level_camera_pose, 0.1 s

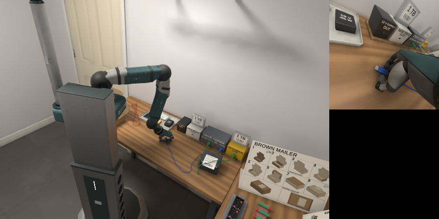R 69 1007 1131, -2 99 12, 98 0 18, 15, tips 17 25 106, 17 68 108, 6 44 74. Base. Camera 1005, 3 54 84, 100 -6 0
R517752533498599512598500518015t500500500i500500500m500500500 B500500500

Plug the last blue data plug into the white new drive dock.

R517752533498599512598500518009t501504500i500496500
